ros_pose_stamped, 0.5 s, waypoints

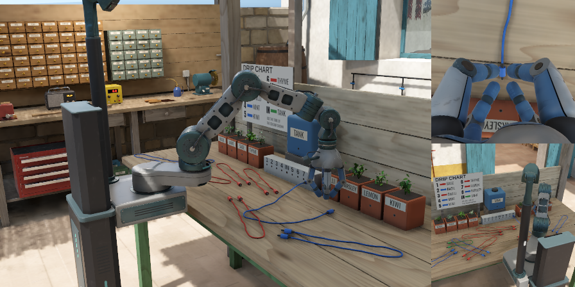R 557 -350 925, 0 0 -100, 62 79 0, 22, tips 0 -21 157, 21 0 157, 0 21 157, -20 0 157. Base. Camera -435 -1427 1466, 45 86 -24, 88 -48 -3
pose: {position: {x: 0.5573, y: -0.3501, z: 0.9246}, orientation: {x: -0.326, y: -0.945, z: 0.000, w: 0.001}}
gripper: {position: 0.0224}
thumb: {thumb_x: 0.0000, thumb_y: -0.0206, thumb_z: 0.1572}
index: {index_x: 0.0208, index_y: 0.0000, index_z: 0.1573}
middle: {middle_x: 0.0000, middle_y: 0.0208, middle_z: 0.1574}
ring: {ring_x: -0.0203, ring_y: 0.0000, ring_z: 0.1573}
base: {forward: 0.0000, left: 0.0000, turn_left: 0.000}

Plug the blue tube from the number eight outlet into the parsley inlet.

pose: {position: {x: 0.5453, y: -0.3516, z: 0.8525}, orientation: {x: -0.330, y: -0.944, z: 0.001, w: 0.001}}
gripper: {position: 0.0228}
index: {index_x: 0.0210, index_y: 0.0000, index_z: 0.1571}
middle: {middle_x: 0.0000, middle_y: 0.0203, middle_z: 0.1576}
ring: {ring_x: -0.0204, ring_y: 0.0000, ring_z: 0.1572}
base: {forward: 0.0001, left: 0.0000, turn_left: 0.000}
